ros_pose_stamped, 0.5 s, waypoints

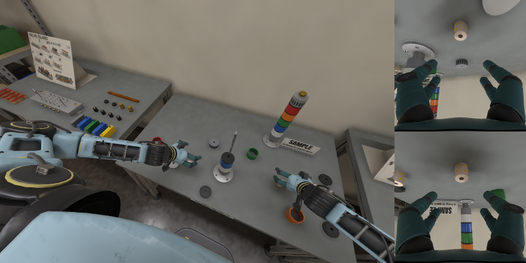R 519 -228 81, 67 12 -73, -17 99 0, 81, tips 18 -48 131, 19 49 131, -19 48 131, -19 -48 131. L 434 205 105, 61 -29 -73, 43 90 0, 81, tips 18 48 131, 19 -48 131, -19 -48 131, -19 48 131. Base. Camera 122 31 709, 57 26 -78, 41 -91 0
right_pose: {position: {x: 0.5192, y: -0.2280, z: 0.0808}, orientation: {x: -0.079, y: 0.928, z: 0.031, w: 0.364}}
right_gripper: {position: 0.0809}
right_thumb: {thumb_x: 0.0184, thumb_y: -0.0484, thumb_z: 0.1309}
right_index: {index_x: 0.0186, index_y: 0.0487, index_z: 0.1309}
right_middle: {middle_x: -0.0186, middle_y: 0.0479, middle_z: 0.1313}
right_ring: {ring_x: -0.0186, ring_y: -0.0479, ring_z: 0.1313}
left_pose: {position: {x: 0.4344, y: 0.2055, z: 0.1049}, orientation: {x: 0.204, y: 0.908, z: -0.080, w: 0.356}}
left_gripper: {position: 0.0805}
left_thumb: {thumb_x: 0.0182, thumb_y: 0.0484, thumb_z: 0.1309}
left_index: {index_x: 0.0186, index_y: -0.0484, index_z: 0.1308}
left_middle: {middle_x: -0.0186, middle_y: -0.0477, middle_z: 0.1310}
left_ring: {ring_x: -0.0186, ring_y: 0.0477, ring_z: 0.1311}
base: {forward: 0.0000, left: 0.0000, turn_left: 0.000}

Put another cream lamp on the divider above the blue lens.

right_pose: {position: {x: 0.5190, y: -0.2270, z: 0.0328}, orientation: {x: -0.079, y: 0.928, z: 0.031, w: 0.364}}
right_gripper: {position: 0.0806}
right_thumb: {thumb_x: 0.0191, thumb_y: -0.0483, thumb_z: 0.1310}
right_index: {index_x: 0.0186, index_y: 0.0492, index_z: 0.1314}
right_middle: {middle_x: -0.0186, middle_y: 0.0482, middle_z: 0.1313}
right_ring: {ring_x: -0.0186, ring_y: -0.0482, ring_z: 0.1313}
left_gripper: {position: 0.0800}
left_thumb: {thumb_x: 0.0182, thumb_y: 0.0482, thumb_z: 0.1310}
left_index: {index_x: 0.0186, index_y: -0.0484, index_z: 0.1305}
left_middle: {middle_x: -0.0186, middle_y: -0.0475, middle_z: 0.1305}
left_ring: {ring_x: -0.0186, ring_y: 0.0474, ring_z: 0.1306}
base: {forward: -0.0001, left: -0.0001, turn_left: 0.000}
